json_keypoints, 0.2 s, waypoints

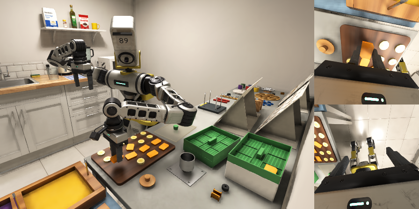R 281 -111 261, 0 0 -100, 0 -100 0, 110. L 433 277 59, 0 0 -100, -24 -97 0, 33. Base. Camera 809 716 486, -78 -52 -35, -55 83 0
{"right": {"points": [281.1, -111.2, 381.2, 281.1, -46.1, 261.2, 281.0, -176.1, 261.1]}, "left": {"points": [432.9, 277.2, 179.1, 426.9, 251.1, 59.2, 439.9, 302.9, 59.1]}, "base": [0.0, 0.0, 0.000]}

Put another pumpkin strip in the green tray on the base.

{"right": {"points": [281.0, -110.9, 381.5, 281.0, -45.9, 261.6, 280.9, -175.9, 261.5]}, "left": {"points": [422.9, 296.6, 206.4, 417.2, 272.4, 86.4, 429.3, 320.7, 86.4]}}
